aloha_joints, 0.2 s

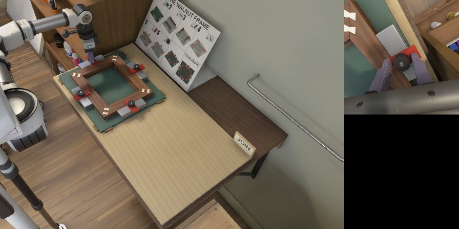R joints -92 97 95 90 83 86 18, 616 411 74, 0 0 -100, 26 97 0, 37. Torso joints 688. Base. Camera 260 -658 1028, 39 49 -78, 82 -58 5
[-1.613, 1.698, 1.650, 1.575, 1.445, 1.496, 0.307, 0.33, 0.688, 0.000, 0.000, 0.000]

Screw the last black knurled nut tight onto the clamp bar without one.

[-1.613, 1.705, 1.657, 1.574, 1.437, 1.489, 0.098, 0.00, 0.688, 0.000, 0.000, 0.000]
